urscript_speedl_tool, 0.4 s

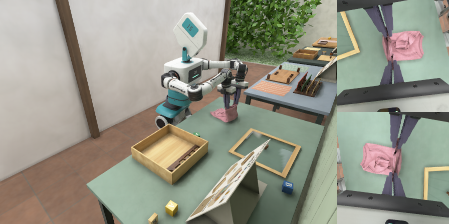R 420 677 1295, 16 99 3, 60 -7 -80, 6. L 506 675 1363, -6 99 -14, -60 7 79, 6. Base. Camera 801, -1 48 88, 100 3 0

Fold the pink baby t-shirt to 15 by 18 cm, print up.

speedl(in_tool([-0.002, -0.104, 0.024, -0.17, -0.01, -0.02]), a=5) # right
rq_move(240) # right
speedl(in_tool([-0.008, 0.101, 0.028, 0.16, 0.01, 0.04]), a=5) # left
rq_move(241) # left
set_base([0.000, 0.000, 0.000])
